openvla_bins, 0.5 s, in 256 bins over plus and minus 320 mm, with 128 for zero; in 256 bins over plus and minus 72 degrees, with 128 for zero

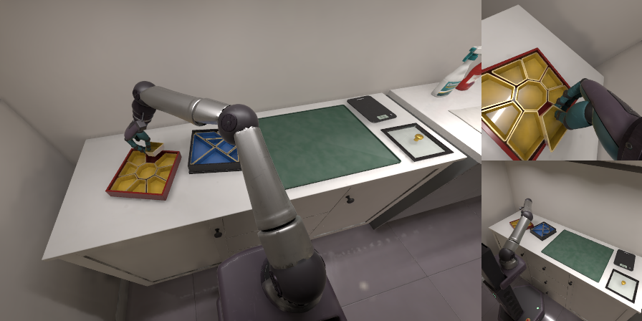R -376 -47 753, 14 61 78, -97 25 -2, 0, tips 15 40 124, 24 52 125, 6 53 125, -10 43 56, -22 42 51. Base. Camera 651, 0 -63 -77

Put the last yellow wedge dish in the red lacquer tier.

125 128 128 129 125 125 0 128 128 128 128 128 128 128 128 128 128 128 128 128 128 128 128 128 128
